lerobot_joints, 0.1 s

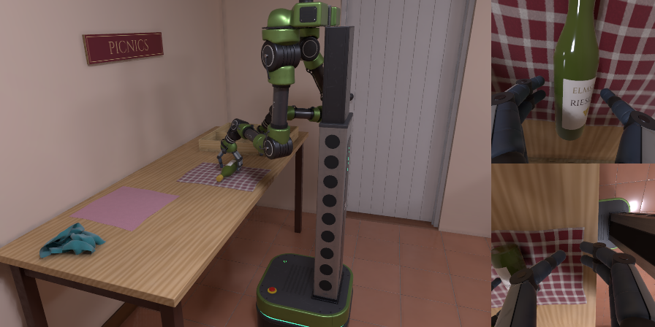R joints -40 -38 137 -27 -69 -136, 262 -130 102, 0 0 -100, -100 1 0, 21, tips 0 -20 145, 12 18 146, -12 18 147. L joints -41 -2 101 -25 -66 -136, 428 -35 45, 0 -5 -100, 100 -2 0, 83, tips 0 51 145, 12 -50 146, -12 -50 146. Torso joints 708. Base. Camera -307 1659 726, 33 -88 -34, -94 -34 -3
{"right_j1.pos": -40.1, "right_j2.pos": -37.7, "right_j3.pos": 136.5, "right_j4.pos": -26.9, "right_j5.pos": -68.7, "right_j6.pos": -136.1, "right_grip.pos": 16, "right_thumb_x.pos": 0.0, "right_thumb_y.pos": -19.7, "right_thumb_z.pos": 145.4, "right_index_x.pos": 11.5, "right_index_y.pos": 18.2, "right_index_z.pos": 146.4, "right_middle_x.pos": -11.5, "right_middle_y.pos": 18.2, "right_middle_z.pos": 146.6, "left_j1.pos": -41.3, "left_j2.pos": -2.3, "left_j3.pos": 100.9, "left_j4.pos": -24.9, "left_j5.pos": -66.5, "left_j6.pos": -135.5, "left_grip.pos": 66, "left_thumb_x.pos": 0.0, "left_thumb_y.pos": 50.6, "left_thumb_z.pos": 144.9, "left_index_x.pos": 11.5, "left_index_y.pos": -50.1, "left_index_z.pos": 146.4, "left_middle_x.pos": -11.5, "left_middle_y.pos": -49.5, "left_middle_z.pos": 146.4, "t1.pos": 707.9, "forward.pos": 0.0, "left.pos": 0.0, "turn_left.pos": 0.0}

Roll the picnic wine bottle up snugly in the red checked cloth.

{"right_j1.pos": -40.1, "right_j2.pos": -37.7, "right_j3.pos": 136.5, "right_j4.pos": -26.9, "right_j5.pos": -68.7, "right_j6.pos": -136.1, "right_grip.pos": 16, "right_thumb_x.pos": 0.0, "right_thumb_y.pos": -20.0, "right_thumb_z.pos": 145.4, "right_index_x.pos": 11.5, "right_index_y.pos": 18.3, "right_index_z.pos": 146.4, "right_middle_x.pos": -11.5, "right_middle_y.pos": 18.3, "right_middle_z.pos": 147.2, "left_j1.pos": -41.4, "left_j2.pos": -2.1, "left_j3.pos": 103.3, "left_j4.pos": -24.6, "left_j5.pos": -69.3, "left_j6.pos": -136.9, "left_grip.pos": 67, "left_thumb_x.pos": 0.0, "left_thumb_y.pos": 51.0, "left_thumb_z.pos": 144.8, "left_index_x.pos": 11.5, "left_index_y.pos": -50.6, "left_index_z.pos": 146.2, "left_middle_x.pos": -11.5, "left_middle_y.pos": -50.3, "left_middle_z.pos": 146.2, "t1.pos": 707.9, "forward.pos": -0.1, "left.pos": -0.2, "turn_left.pos": 0.0}
